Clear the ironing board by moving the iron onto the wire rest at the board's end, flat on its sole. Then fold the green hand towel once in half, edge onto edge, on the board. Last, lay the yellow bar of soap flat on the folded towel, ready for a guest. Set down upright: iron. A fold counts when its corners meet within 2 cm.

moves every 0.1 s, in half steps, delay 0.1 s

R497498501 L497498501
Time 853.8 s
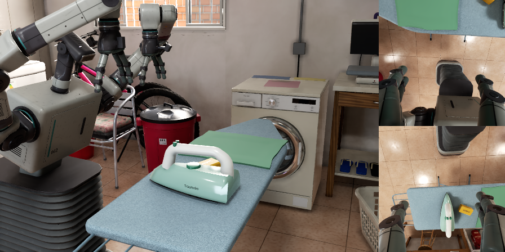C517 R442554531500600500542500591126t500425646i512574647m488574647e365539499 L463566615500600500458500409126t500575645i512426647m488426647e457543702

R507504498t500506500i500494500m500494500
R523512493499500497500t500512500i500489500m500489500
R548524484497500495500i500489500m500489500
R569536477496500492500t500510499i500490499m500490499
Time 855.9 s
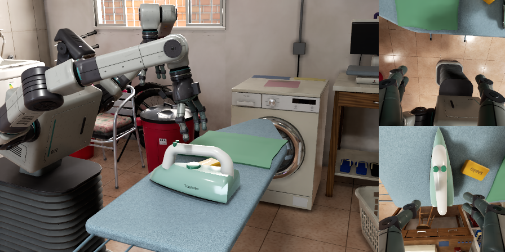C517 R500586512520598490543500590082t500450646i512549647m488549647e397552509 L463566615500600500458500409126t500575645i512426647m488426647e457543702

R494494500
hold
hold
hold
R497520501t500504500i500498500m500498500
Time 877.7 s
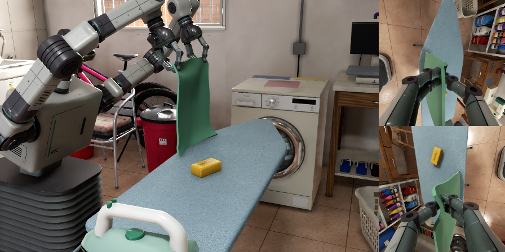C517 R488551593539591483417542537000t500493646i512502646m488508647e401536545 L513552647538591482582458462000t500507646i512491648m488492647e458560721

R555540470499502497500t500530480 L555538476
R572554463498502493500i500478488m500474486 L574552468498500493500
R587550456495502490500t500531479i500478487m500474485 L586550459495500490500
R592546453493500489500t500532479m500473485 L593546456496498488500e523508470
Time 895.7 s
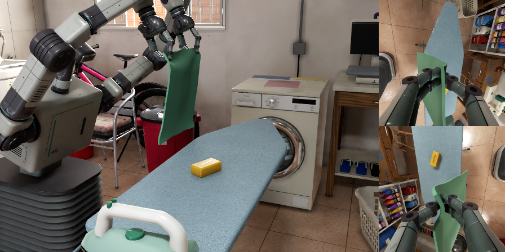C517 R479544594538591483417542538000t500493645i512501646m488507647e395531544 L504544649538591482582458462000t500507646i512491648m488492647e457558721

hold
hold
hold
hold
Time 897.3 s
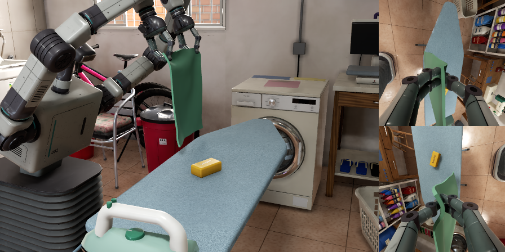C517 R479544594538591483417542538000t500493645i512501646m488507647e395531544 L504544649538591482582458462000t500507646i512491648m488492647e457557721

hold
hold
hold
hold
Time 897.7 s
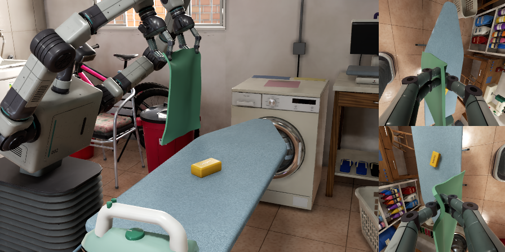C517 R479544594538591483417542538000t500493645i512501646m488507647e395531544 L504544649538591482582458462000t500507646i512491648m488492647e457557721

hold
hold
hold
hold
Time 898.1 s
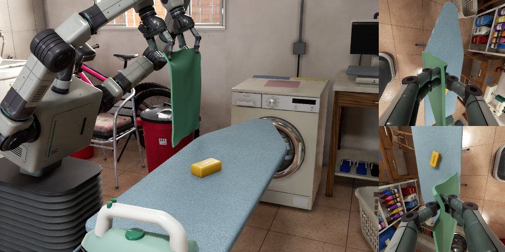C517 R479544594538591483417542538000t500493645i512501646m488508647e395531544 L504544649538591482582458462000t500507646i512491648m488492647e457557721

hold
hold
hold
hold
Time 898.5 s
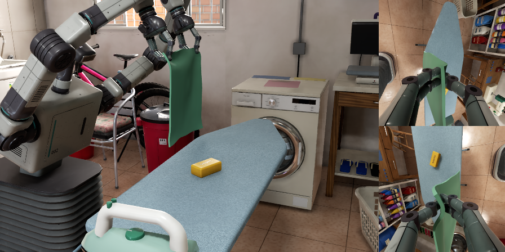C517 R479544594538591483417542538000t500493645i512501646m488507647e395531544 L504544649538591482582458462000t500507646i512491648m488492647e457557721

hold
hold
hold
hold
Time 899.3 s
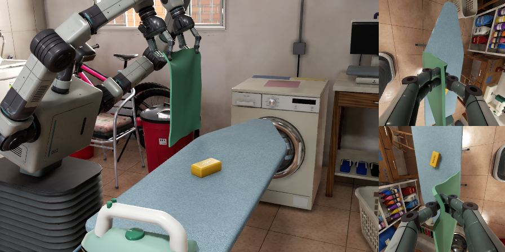C517 R479544594538591483417542538000t500493645i512501646m488508647e395531544 L504544649538591482582458462000t500507646i512491648m488492647e457557721

hold
hold
hold
hold
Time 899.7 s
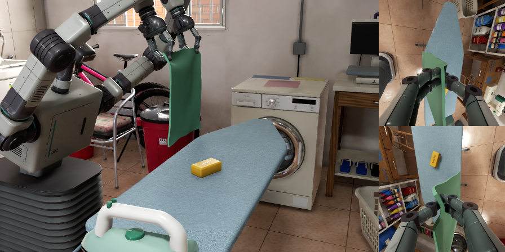C517 R479544594538591483417542538000t500493645i512501646m488507647e395531544 L504544649538591482582458462000t500507646i512491648m488492647e457557721

hold
hold
hold
hold
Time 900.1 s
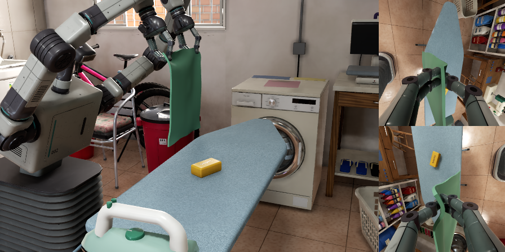C517 R479544594538591483417542538000t500493645i512501646m488507647e395531544 L504544649538591482582458462000t500507646i512491648m488492647e457557721

hold
hold
hold
hold
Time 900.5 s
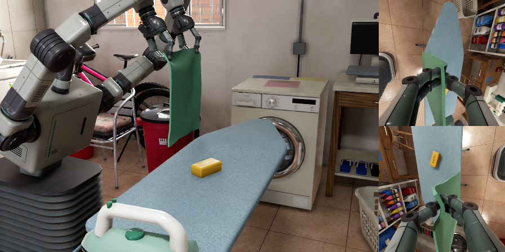C517 R479544594538591483417542538000t500493645i512501646m488507647e395531544 L504544649538591482582458462000t500507646i512491648m488492647e457557721

hold
R491514501 L491514501
R484532503 L485532506e495518521
R482544504 L483544507
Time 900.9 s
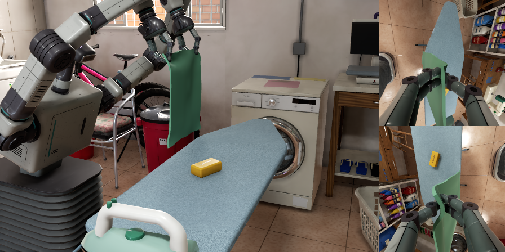C517 R478547595538591483417542538000t500493645i512501646m488507647e394531542 L503548649538591482582458462000t500507646i512491648m488492647e457559723

R486544504 L485542506
R504538493500500500500 L506538496
R529532482 L529532484
R552522471 L554522472
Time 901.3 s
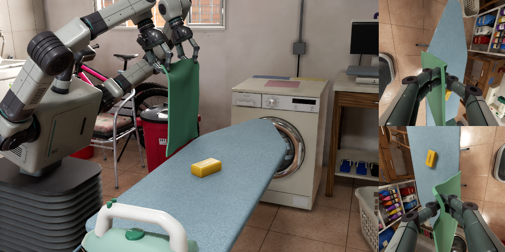C517 R478555595539591483417542537000t500493645i512501646m488507647e395532538 L503555649539590482582457462000t500507646i512491648m488492647e456563726

R567514466 L568512466
R574510462 L574510464
R574512462499500497500 L575512464499500497500
R579520459496500492500 L581520462498500493500e523498463
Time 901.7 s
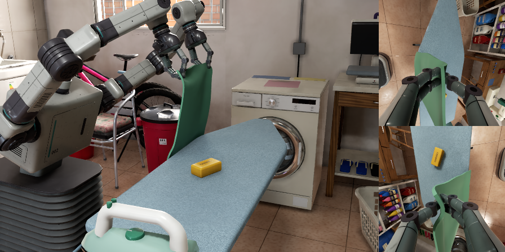C517 R492559588538591483417542538000t500493645i512501646m488507647e401537540 L517559643538591482583458462000t500507646i512491648m488492647e460563720

R589528456495500490500 L588528458495500490500e523500463
R594534454496500488500 L593534456496498488500e525506462
R594538452496500488500 L596538454494498487500e529510459
R590542452494502487500 L591542455494500487500e528516461
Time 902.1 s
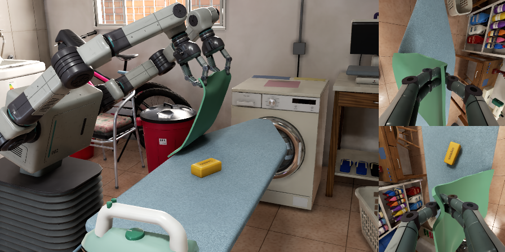C517 R514566578545587481420548536000t500494645i512501646m488508647e410545545 L539566633544587479580451464000t500507646i512491648m488492647e466563711

R584552457494500487500 L586552459494500485500e526522467
R579566461492500485500 L580566464494500485500
R570580462493500483500 L571580465492500485500
R562588466493500483500 L565588469492500485500
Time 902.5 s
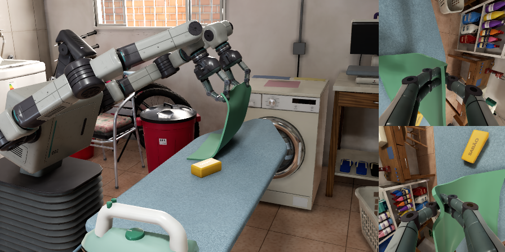C517 R530578571551583477424556534000t500494645i512501646m488508647e415553548 L555578626551583477576444466000t500507646i512491648m488492647e470566707

R550588471492500485500 L553590476494500485500
R511586491496500488500 L513586494496500488500
R466576512498500493500e488494456 L468578514496500492500
R434564526 L435566529
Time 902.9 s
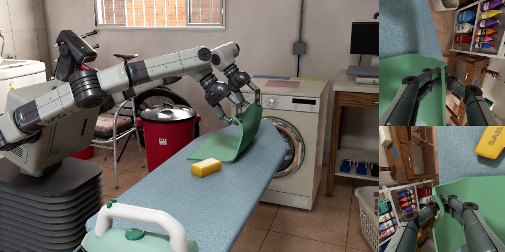C517 R537597568558578475429563532000t500494645i512501646m488508647e418559543 L562597622557578474571437468000t500507646i512491648m488492647e472574708

R421560533499500497500 L423560533
R424558531 L423558533e469526559
R429558529 L428558531e470526551
R442546522 L443546525e476520538
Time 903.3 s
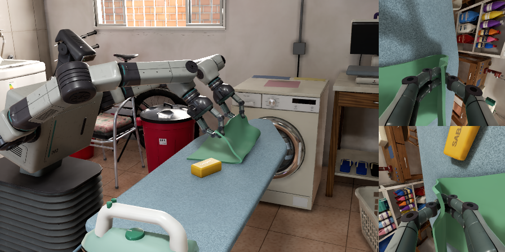C517 R521611575559576474430564531000t500494645i512501646m488508647e412552533 L546611630559576473570435469000t500507646i512491648m488492647e464582726

R456532517 L456534519
R477512507 L475514511
R489500501
L496498501
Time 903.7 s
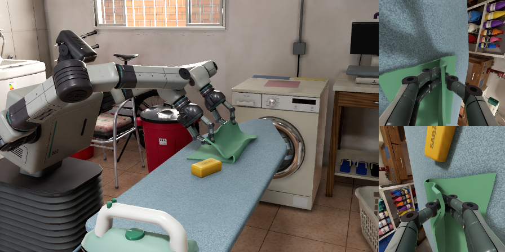C517 R515616578559577474430564531000t500494645i512501646m488508647e410552532 L540616632558577473570436469000t500507646i512491648m488492647e461584730

R496498499
hold
hold
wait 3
R485504499500498500500 L482502502500498500500
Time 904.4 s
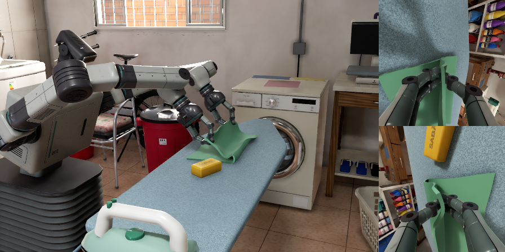C517 R515616578559577474430564532000t500494645i512501646m488508647e410552532 L540616632558577473570436469000t500507646i512491648m488492647e461584730

R475510500500496500500 L467510504500496500500
R468514500501494498500 L456514506501494498500
R466516501501494498500 L451516507501492498500
R464518500500494500500 L449516506500492500500
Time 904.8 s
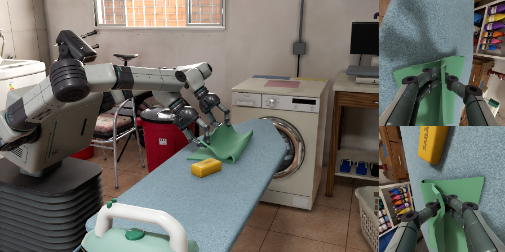C517 R510619578560577476429564529000t500494645i512501646m488508647e409551529 L534619633559576475571436471000t500507646i512491648m488492647e459585732

R464516500500494500500 L450518504500494500500
R468514500500494500500 L456516504500494500500
R474512502500494500500 L463510502500494500500
R483506501e499498497 L478504503
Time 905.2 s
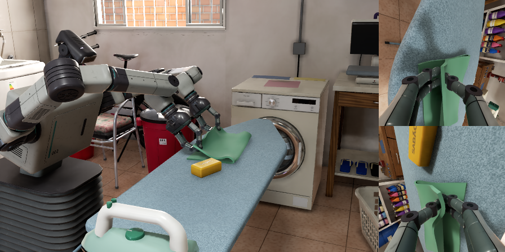C517 R504623579561577479428564526000t500494645i512501646m488508647e406550525 L524623635561576478572435475000t500507646i512491648m488492647e456588736

hold
hold
hold
hold
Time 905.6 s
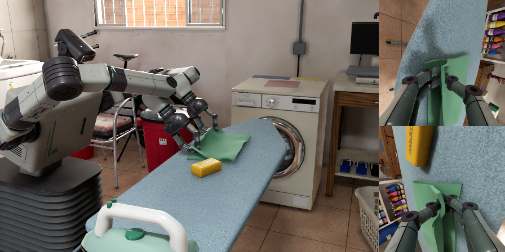C517 R503624579560577479427564525000t500494645i512501646m488508647e406549525 L523624635561576478572436475000t500507646i512491648m488492647e456587736

hold
hold
hold
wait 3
L491496501
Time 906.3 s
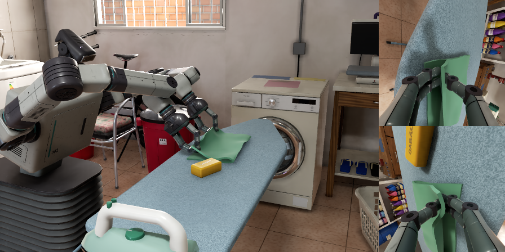C517 R503623579560577479427564525000t500494645i512501646m488508647e406549525 L523624635561576478572436475000t500507646i512491648m488492647e456587736

L484496503m500528484
Rt500522486i500486491m500480489 Lt500474483i500521488m500520489
Rt500503496i500503498m500497496 Lt500494494i500504495m500503496
Rt500489500i500515500m500509499 Lt500510499i500493499m500492499
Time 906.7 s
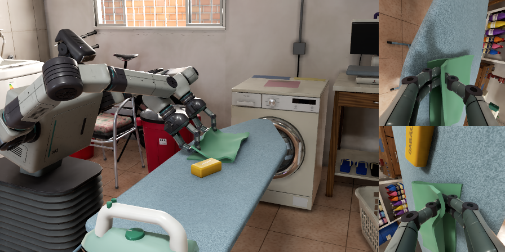C517 R503623579560577479427564525000t500494645i512502646m488508647e406549525 L521624635561576478572435475000t500508646i512491648m488491647e455587737

Rt500486501i500517501m500510500 Lt500512499i500491499m500490499
Rt500486502i500515501m500511501 Lt500513500i500490500m500490500
Rt500492501i500507501m500506501 Lt500507501i500494501m500495501
Rt500498500i500501500m500502500 Lt500502501i500498501
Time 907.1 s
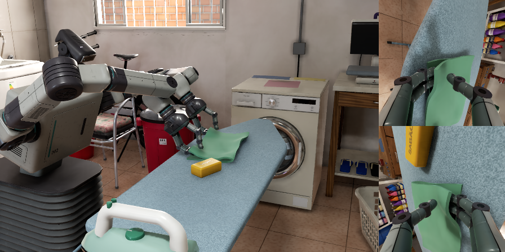C517 R503624579561577479427564525020t500481646i512519646m488518647e406549525 L521624635561576478572436475020t500520645i512482646m488482646e455587737

R494496500t500499500i500501500m500501500 L494496500501500503500t500501500i500498500m500499500
R479494506503500505500 L479492506503500505500i500499500m500499500
R465486511504500512500i500501500 L465486511505500510500
R455474514505500516500 L455476514506500515500
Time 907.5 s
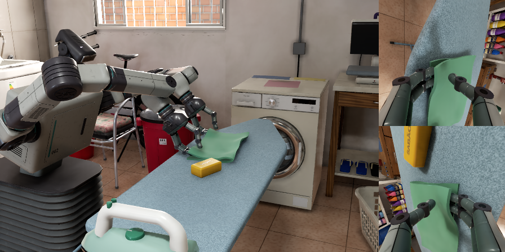C517 R499623580557579481425561526023t500479646i512520647m488520647e405548524 L518623637558579480575439474024t500521645i512480647m488480647e454587737

R456460512506500519500t500497500i500502500m500503500 L455464514506500519500
R474436502513502523500t500492500i500508500m500508500 L471438511509500524500
R498418482521504524500t500487500i500513500m500514500 L492412510510502527500
R522436442536512519500t500483500i500517500m500517500 L515404524510504527500e521462469
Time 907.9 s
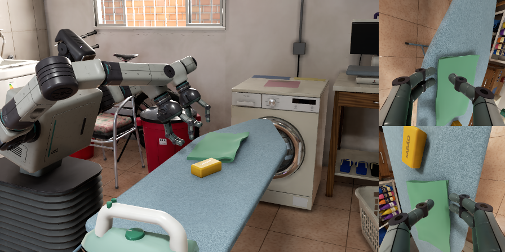C517 R494613581546588486418548531032t500474646i512524647m488524647e403548522 L512614639546587483582451471024t500521645i512480647m488480647e455585737

R540470408551522511500t500482500i500519500m500519500 L530406542509504524500
R549494386561528506500 L543408561509506522500
R547506387561528502500t500492500 L547420567508508520500
R545508391557528500500 L546426570507508517500
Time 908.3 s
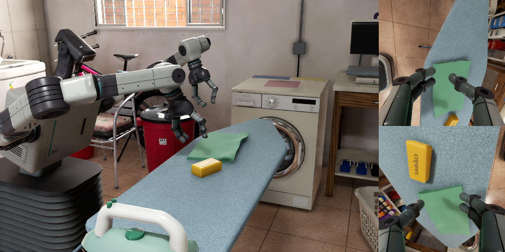C517 R503608560539591517423522560071t500455646i512544647m488544647e399563503 L520594651528595488588469464024t500521645i512480647m488480647e459578731

R542508400551526498500 L541430567508506515500
R530506424540520499500 L530446548507504511500
R519504449528514499500 L521464532504502506500
R508500475 L509480516503502503500
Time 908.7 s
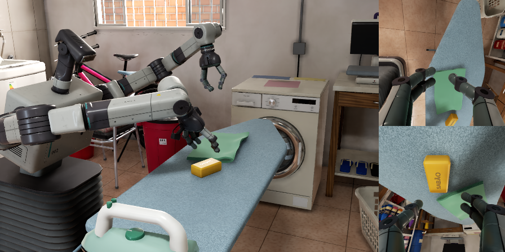C517 R511610544543582537434501575073t500454646i512545647m488545647e396575494 L527583662519598490589479460024t500521645i512480647m488480647e461574727

R501498492504502499500
hold
hold
hold
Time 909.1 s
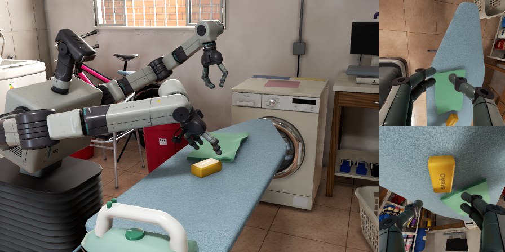C517 R512610543543582538434499575073t500454646i512545647m488545647e396576494 L528582663518598491589480459024t500521645i512480647m488480647e461573726

hold
R496498501
hold
R496496501
Re506494506
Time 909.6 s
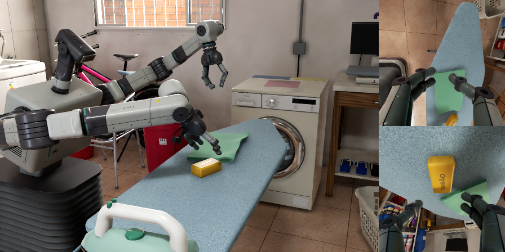C517 R511610543543582538434500575073t500454646i512545647m488545647e396576494 L528582663518598491589480459024t500521645i512480647m488480647e461573726

Le499494497
hold
R497508501t500502500i500498500m500499500
R497526501t500509500i500493500m500494500
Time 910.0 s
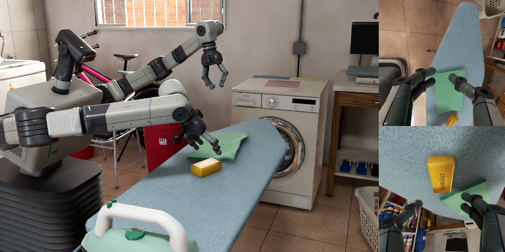C517 R511610544543582538434500575073t500454646i512545647m488545647e396575494 L528582663518598491589480459024t500521645i512480647m488480647e460573727

R496548501500502500500t500503500i500498500m500498500
R496558501t500510499i500492499m500492499
R496558501500502500500t500502500i500497500m500497500
R496548501t500507500i500491500m500492500
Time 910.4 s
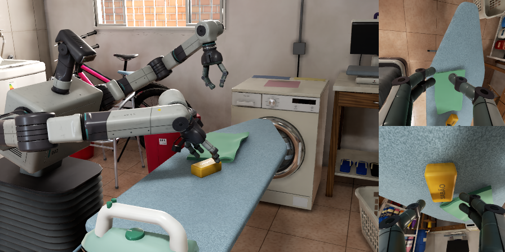C517 R511619544544582538435500576064t500460646i512541647m488541647e395578493 L528582663518598491589480459024t500521645i512480647m488480647e460573727

R496530501t500505500i500495500m500495500
R496512501i500495500m500495500
Rt500505500i500495500m500495500
Rt500500499m500495500
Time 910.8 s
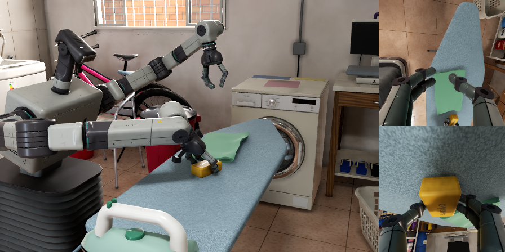C517 R511627544544582538435500576050t500466646i512533646m488533647e395581492 L528582663518598491589480459024t500521645i512480647m488480647e460573727

Ri500501500m500495500
R498498499t500510498i500494499m500494499
Rt500524493i500484496m500485496
Rt500536487i500474492m500475492
Rt500536485i500473491m500473491
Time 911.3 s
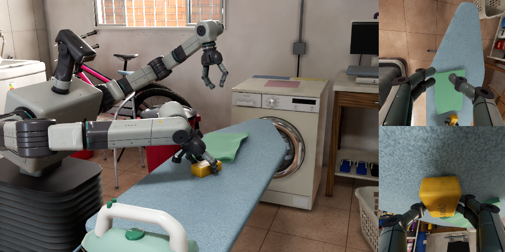C517 R511627544544582538435499576045t500468645i512531646m488531647e396581492 L528582663518598491589480459024t500521645i512480647m488480647e460573727

Rt500535486i500472491m500472491
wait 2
R496476499
R497452501
R501426511501498498500
R504420527501494498500
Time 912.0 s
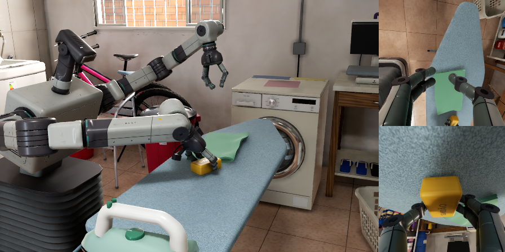C517 R511623544544582538435499576045t500469645i512531646m488531647e395580492 L528582663518598491589480459024t500521645i512480647m488480647e460573727

R514436560500484500500
R523464588500476500500
R529486613500470500500
R532494617498468499500
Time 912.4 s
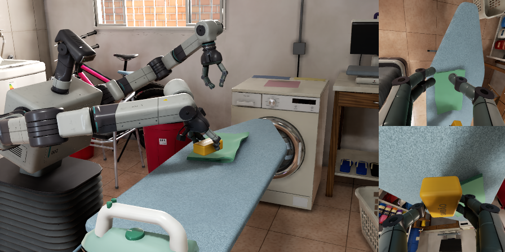C517 R514611556540582542428499569045t500469645i512531646m488531647e402576500 L527582663518598491589480459024t500521645i512480647m488480647e460573727

R530494618500468500500
R530496618501468498500
R530498618501468498500
R528502611501470498500
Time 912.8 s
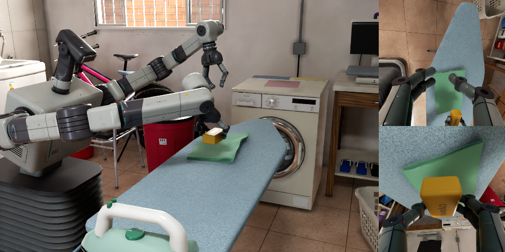C517 R522611584527582551412500547045t500469645i512531646m488531647e420580525 L528582663518598491589480459024t500521645i512480647m488480647e460573727

R521516587500478500500
R513532561501484498500
R503544528501492498500
R497550508
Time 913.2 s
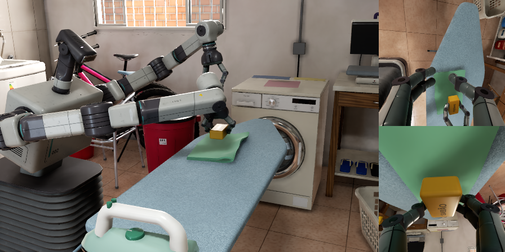C517 R527616601519582555406499533045t500469645i512531646m488531647e426585541 L528582663518598491589480459024t500521645i512480647m488480647e460572726

R495540496
R494526498
R494512500
hold
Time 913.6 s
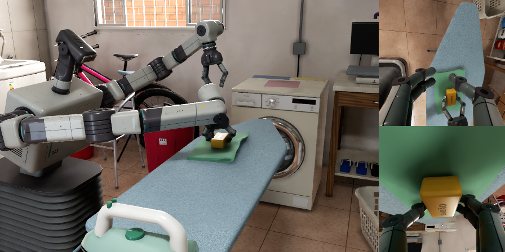C517 R527624601519581555406500533045t500469645i512531646m488531647e426588539 L528582663518598491589480459024t500521645i512480647m488480647e460572726

hold
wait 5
R494498498t500518496i500485497m500485497
Rt500501500i500499500m500499500
Rt500499500i500501500m500501500
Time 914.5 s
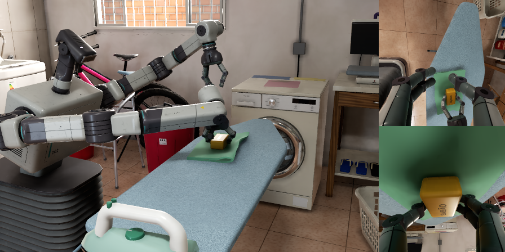C517 R527624602519582555406500533045t500469645i512531646m488531647e426588539 L528582663518598491589480459024t500521645i512480647m488480647e460572726

Rt500499500i500502500m500502500
R494498498t500499500i500502500m500502500
Rt500498500i500503500m500503500
Rt500493500i500506500m500507500
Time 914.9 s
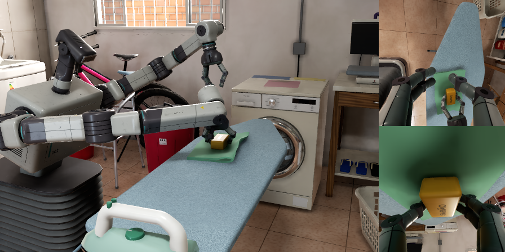C517 R527624601519582555406500533051t500465645i512534646m488534647e426588539 L528582663518598491589480459024t500521645i512480647m488480647e460572726

Rt500493500i500506500
Rt500495500
hold
R494484498t500496500i500505500m500504500
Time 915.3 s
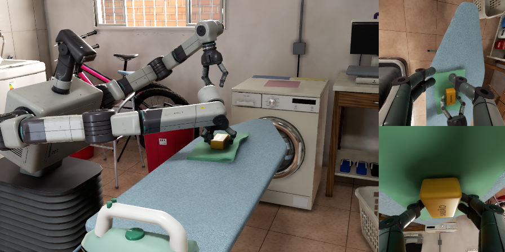C517 R527624601519582555406500533063t500459645i512539646m488540647e426588539 L528582663518598491589480459024t500521645i512480647m488480647e460572726

R494462498m500504500
R492432497i500504500
R485410493
R469404479
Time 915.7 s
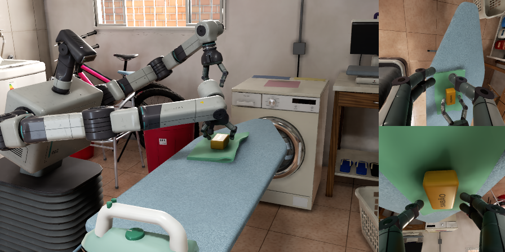C517 R527617601519582555406500533069t500456645i512543646m488543647e426585540 L528582663518598491589480459024t500521645i512480647m488480647e460572726

R448410459e474450445
R430428445
R421436435
R420446437
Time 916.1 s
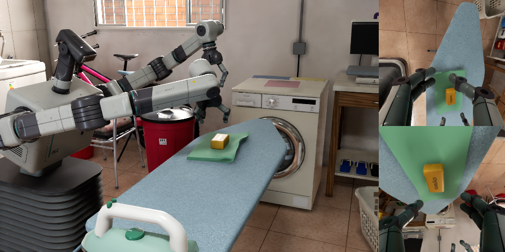C517 R518600594519582554406500533071t500455645i512544646m488543647e420574528 L528582663518598491589480459024t500521645i512480647m488480647e460572726

R420446437
R431454447
R446464459
R466478476
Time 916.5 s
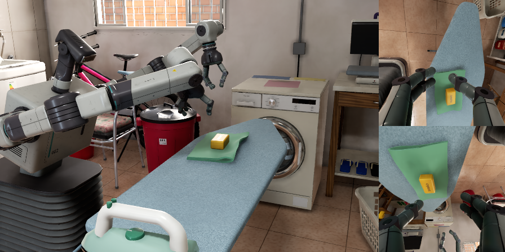C517 R503589582520581555406500533071t500455645i512544646m488543647e409569511 L528582663518598491589480459024t500521645i512480647m488480647e460572727

R484490490
R494496498
hold
hold
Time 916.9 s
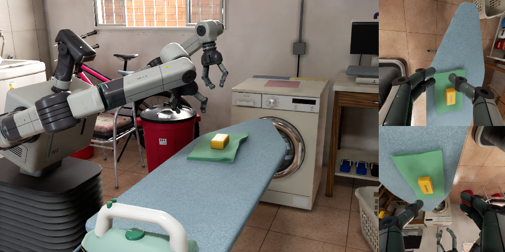C517 R499587578519582555406500533071t500455645i512544646m488543647e406568507 L528582663518598491589480459024t500521645i512480647m488480647e460573727

hold
hold
R498496499
hold
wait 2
